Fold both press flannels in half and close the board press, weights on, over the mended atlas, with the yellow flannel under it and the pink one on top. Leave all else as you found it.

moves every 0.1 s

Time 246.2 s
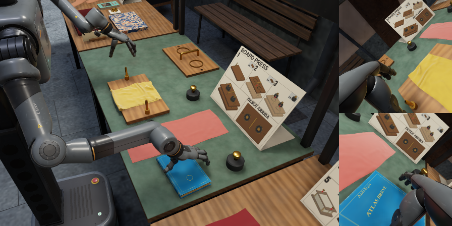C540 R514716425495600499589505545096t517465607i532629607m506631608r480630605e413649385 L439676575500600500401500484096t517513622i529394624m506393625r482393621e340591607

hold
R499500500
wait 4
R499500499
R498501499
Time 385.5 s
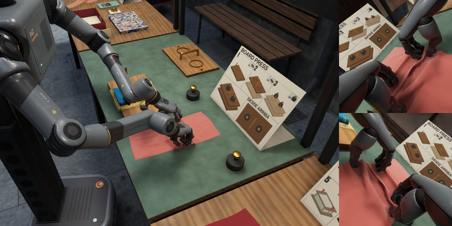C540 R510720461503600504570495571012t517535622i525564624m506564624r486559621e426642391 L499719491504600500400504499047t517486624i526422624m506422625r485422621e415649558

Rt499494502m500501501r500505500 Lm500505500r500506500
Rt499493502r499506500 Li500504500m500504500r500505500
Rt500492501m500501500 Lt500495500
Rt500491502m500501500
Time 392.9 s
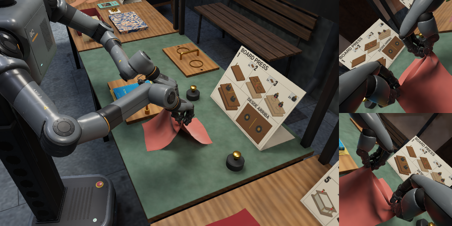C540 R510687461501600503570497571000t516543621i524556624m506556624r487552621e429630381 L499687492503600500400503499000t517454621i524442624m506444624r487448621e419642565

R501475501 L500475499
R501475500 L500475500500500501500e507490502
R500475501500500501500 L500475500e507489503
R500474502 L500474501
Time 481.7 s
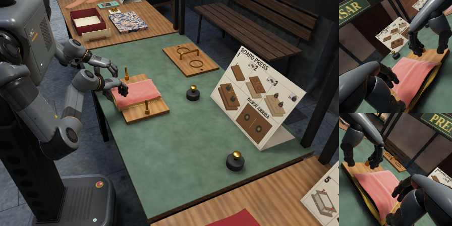C540 R437696514515597517569477569038t517519623i526574624m506574625r485574621e416654399 L423695549522598500402522498041t517482624i526425625m506424625r485425621e315616582

R514476497495505505500t500498500i500502500m500502500r500502500 L516477509500503507500t500501500i500499500m500499500r500498500
R516478497496506505500t500493500i501507500m500507500r499507500 L518479511500504506500t500506500i501493500m500493500r499493500
R517480495496507504500t500490500i501510500m500510500r499510500 L518481511500504506500t500509500i501491500m500491500r499491500
R518482494496507504500 L518482512501504506500m500492500
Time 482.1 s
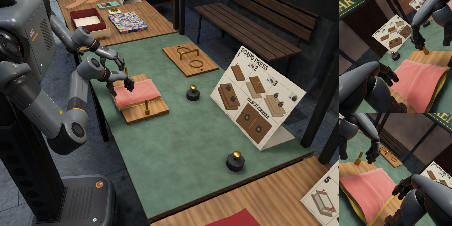C540 R444687512509599510576487563055t517511624i527583625m506583625r484583621e421652402 L430687554513599499401513503057t517489624i527417625m506416625r484416621e331603597

R519482493496507504500 L519482513501504505500
R520483491496506504500 L520483513500504505500t500502500
R521484489497506504500 L521484514501504505500
R521487487498506503500 L521486515501503504500e520481505
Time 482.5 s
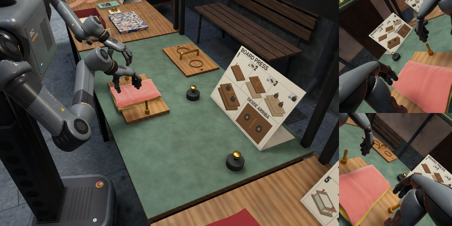C540 R451680509504600505582494557062t516508624i527586625m506586625r484586621e425649403 L438680559506600499401506509063t517493624i527414625m506414625r484414621e344589603

R521487486498506503500 L521487516501503504500e514488503
R518490488498505502500 L518489515501503503500e511492502
R515493490498504502500 L514493512500502502500e508496501
R511495493499503501500 L510495508500501501500e504500501
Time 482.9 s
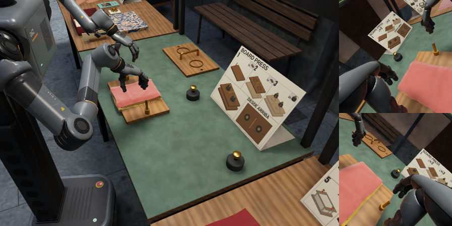C540 R460676503500600502586499550062t516508624i527586625m506586625r484586621e427647402 L446676566501600499401501513063t517493624i527414625m506414625r484413621e349585604

R507497496 L506497505e502502501
R503498498500501500500
hold
hold
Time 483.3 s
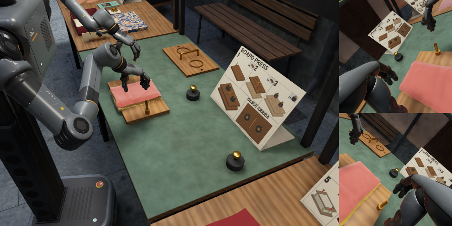C540 R461675502500600502587499549062t516508624i527586625m506586625r484586621e428646401 L447675567500600500401500514063t517493624i527414625m506414625r484413621e350585604

hold
L500500500500501500500
B500500503
L500500500500500500500 B501500510
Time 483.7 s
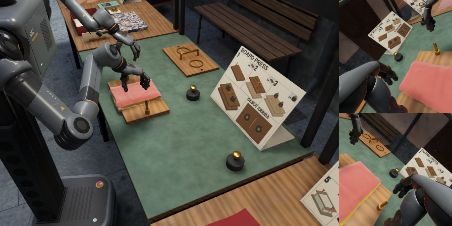C540 R461675502500600502587499549062t516508624i527586625m506586625r484586621e428646402 L447675567500600500401500514063t517493624i527414625m506414625r484413621e350585604

B501500518
L500500500 B502500526
L499500501 B502500533
B503500540
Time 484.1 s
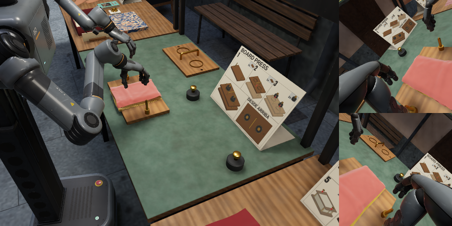C540 R459675511500600502582499557062t516508624i527586625m506586625r484586621e434646407 L440675574500600500400500505063t517493624i527414625m506414625r484413621e342585604

R499500501 B503500546
B504500553
B504500559
B505500563
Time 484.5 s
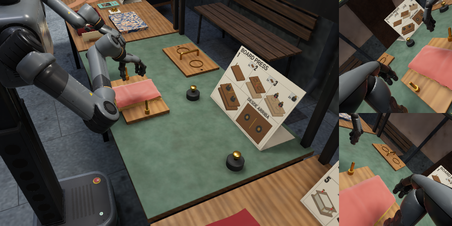C540 R454675528499600502572499569062t516508624i527586625m506586625r484586621e445646420 L424675587500600500401500489063t517493624i527414625m506414625r484413621e324585600

B505500568
L499500500 B505500572
B506500576
B506500580
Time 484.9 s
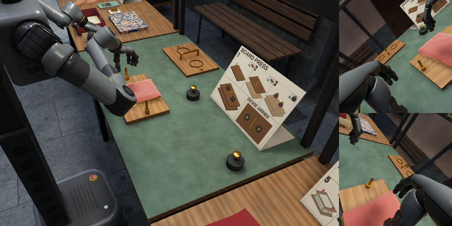C540 R443675549499600502556499583062t516508624i527586625m506586625r484586621e457646441 L401675600501600500405501468063t517493624i527414625m506414625r484413621e301586591

B506500583
B506501586
B506501586
B506501586
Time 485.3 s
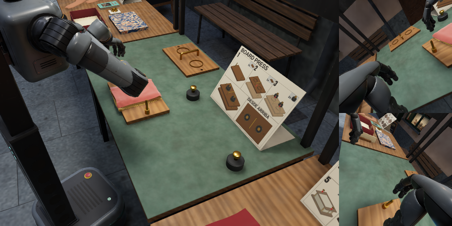C540 R425675569499600501533499594062t516508624i527586625m506586625r484586621e466646468 L372675608501600500416500445063t517493624i527414625m506414625r484413621e277586574

B507501585
B507500585
B506500582
B505500580
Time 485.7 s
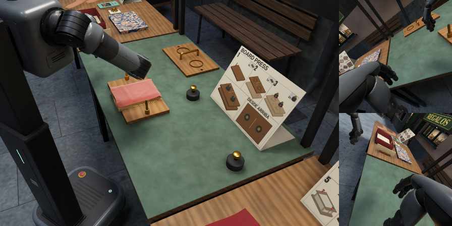C540 R403676584498600501509499600062t516508624i527586625m506586625r484586621e468646496 L342675609500600500432500426063t517493624i527414625m506414625r484413621e258586552

B506500578
B506500575
B505500569
B504500565
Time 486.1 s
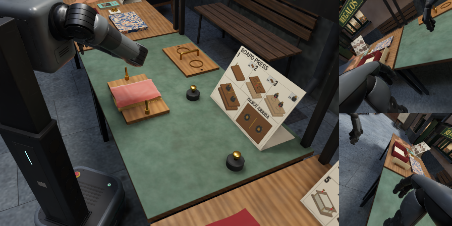C540 R381675592498600501487499599062t516508624i527586625m506586625r484586621e463646520 L317675603500600500450500414063t517493624i527414625m506414625r484413621e246586530

B504500559
B504500553
B504500547
L501500501 B503500540
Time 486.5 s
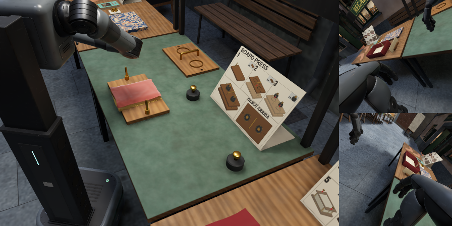C540 R367675594498600500474499596062t516508624i527586625m506586625r484586621e457646538 L301675596500600500462501407063t517493624i527414625m506414625r484413621e241586511

B503500533
R501500500 B502500525
B501500518
L501499500 B501500510
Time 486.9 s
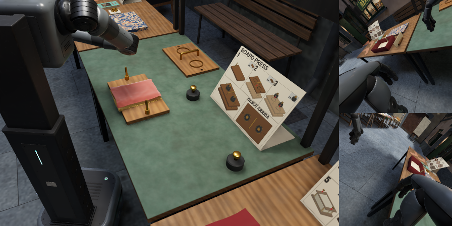C540 R358675595498600500466499594062t516508624i527586625m506586625r484586621e452646546 L292675592500600500470501405063t517493624i527414625m506414625r484413621e240586502

B502500504
R501500500 B510500500
B524500499
B539500500
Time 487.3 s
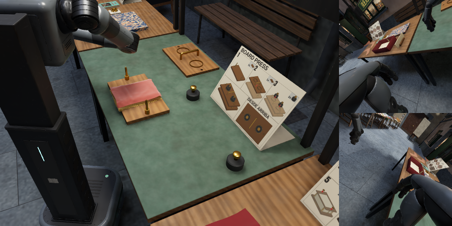C540 R358675600498600501465498594062t516508624i527586625m506586625r484586621e452646551 L293674597500600501470501405063t517493624i527414625m506414625r484414621e240586506

R501503507 B550500501
B557500501
B559500501
B556500501
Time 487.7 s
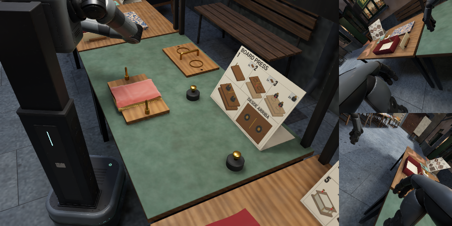C540 R360676624498600500465499594062t516508624i527586625m506586625r484586621e454646574 L294676620500600500470500404063t517493624i527414625m506414625r484413621e242585529

B551500501
B541500500
B528500500
B512500500
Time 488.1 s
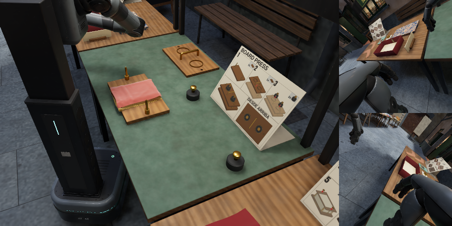C540 R361676642498600500465500594062t516508624i527586625m506586625r484586621e456646592 L296676638500600500471500404063t517493624i527414625m506414625r484413621e243585547

B502500497
B500500490
B501500480
B501500472
